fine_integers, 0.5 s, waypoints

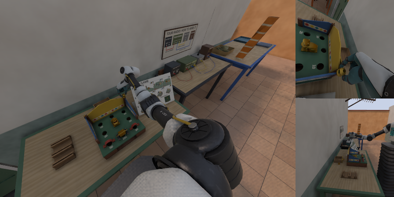R 609 -348 214, 0 -1 -100, 66 75 0, 6, tips 5 32 125, 28 61 126, 7 45 69, -10 42 62, -22 41 56. Base. Head -46 46. Camera 50 -62 784, 48 -50 -72, -72 -70 0
60940,-34759,21360,11146,29347,-82,638,459,3186,12475,2812,6110,12607,653,4537,6924,-1014,4175,6204,-2185,4110,5585,0,0,0,-7997,8006

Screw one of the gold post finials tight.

60894,-34837,21351,11168,29363,57,76,1972,3996,12178,1709,5279,12239,653,4532,6839,-1019,4177,6175,-2118,4115,5509,0,-8,-2,-7990,8006
